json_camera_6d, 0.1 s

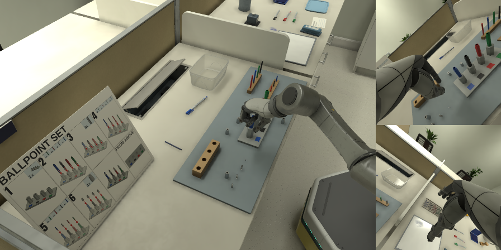R 475 -623 1309, 0 73 69, -89 -32 33, 104, tips 9 -10 133, 25 112 135, 7 113 135, -11 113 131. L 212 3 1059, -8 68 73, 73 54 -42, 5, tips 16 -36 134, 17 -65 136, 7 -47 80, -11 -44 71. Base. Camera 865, 1 -73 -69
{"right": {"position": [0.475, -0.623, 1.309], "rotation": [-0.459, 0.608, -0.648, -0.888, -0.318, 0.331], "gripper": 0.104, "thumb": [0.009, -0.010, 0.133], "index": [0.025, 0.112, 0.135], "middle": [0.007, 0.113, 0.135], "ring": [-0.011, 0.113, 0.131]}, "left": {"position": [0.212, 0.003, 1.059], "rotation": [0.682, -0.500, 0.534, 0.728, 0.542, -0.421], "gripper": 0.005, "thumb": [0.016, -0.036, 0.134], "index": [0.017, -0.065, 0.136], "middle": [0.007, -0.047, 0.080], "ring": [-0.011, -0.044, 0.071]}, "base": [0.000, 0.000, 0.000]}

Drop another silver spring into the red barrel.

{"right": {"position": [0.475, -0.623, 1.310], "rotation": [-0.459, 0.610, -0.646, -0.888, -0.318, 0.331], "gripper": 0.104, "thumb": [0.009, -0.010, 0.133], "index": [0.025, 0.112, 0.135], "middle": [0.007, 0.113, 0.135], "ring": [-0.011, 0.113, 0.131]}, "left": {"position": [0.189, 0.059, 1.040], "rotation": [0.680, -0.498, 0.538, 0.729, 0.539, -0.423], "gripper": 0.005, "thumb": [0.016, -0.035, 0.134], "index": [0.017, -0.066, 0.136], "middle": [0.007, -0.047, 0.080], "ring": [-0.010, -0.044, 0.071]}, "base": [0.000, 0.000, 0.000]}
